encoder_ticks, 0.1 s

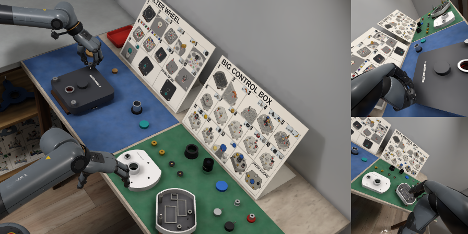R joints 77 120 -63 120 -78 60 -156, 465 -317 1095, 0 0 -100, 100 0 0, 96, tips 17 -13 122, 29 106 123, 6 107 125, -18 107 121. L joints 31 86 -30 103 98 -54 -15, 586 369 937, 0 0 -100, -81 59 0, 13, tips 17 -32 123, 25 -62 124, 6 -61 124, -13 -42 58. Torso joints 600. Base. Camera 291 -1117 2180, 30 64 -71, 93 -35 8
2923,3416,1330,3417,1157,2735,277,96,17,-13,122,29,106,123,6,107,125,-18,107,121,2404,3026,1710,3221,3165,1429,1874,13,17,-32,123,25,-62,124,6,-61,124,-13,-42,58,600,0,0,2048

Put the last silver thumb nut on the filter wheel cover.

2923,3415,1330,3417,1156,2735,277,96,17,-13,122,29,106,124,6,107,125,-18,107,121,2403,3024,1709,3219,3164,1430,1872,0,18,-38,122,25,-59,124,6,-59,123,-13,-42,59,600,0,0,2048
